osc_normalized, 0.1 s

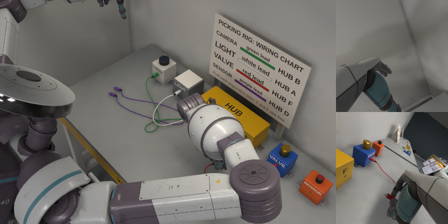R 614 -265 56, 2 0 -100, -5 -100 0, 0, tips 24 43 132, 27 70 135, 9 56 78. L 756 516 276, 1 0 -100, 0 -100 0, 119, tips 22 14 152, 30 -130 154, 6 -130 154. Base. Camera -36 -740 1209, 44 50 -74, 75 -66 0

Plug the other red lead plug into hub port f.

[0.090, -0.002, 0.001, 0.000, 0.009, -0.001, 1.00, 0.000, 0.000, 0.000, 0.000, 0.000, 0.000, 0.000, 0.000, 0.000, 0.000, 0.000, 0.000, 0.000, 0.000, 0.000, -1.00, 0.000, 0.000, 0.000, 0.000, 0.000, 0.000, 0.000, 0.000, 0.000, 0.000, 0.000, 0.000]
